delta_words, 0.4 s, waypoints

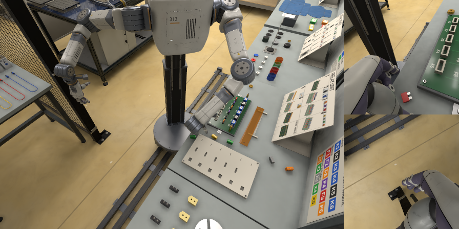R -541 809 843, 13 71 69, -12 71 -70, 96, tips 15 -12 123, 21 106 124, 4 106 125, -13 107 122, -28 104 102. L 164 882 641, 44 89 10, 22 0 -98, 64, tips 15 6 125, 15 -102 125, 6 -44 74, -10 -40 66, -21 -39 60. Base. Camera 910, -1 78 63, 100 2 0

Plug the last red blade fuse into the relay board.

R right 0t500500500 L down 1 close 1t500501499i500505501m500500500r500499500l500500501 B500500500
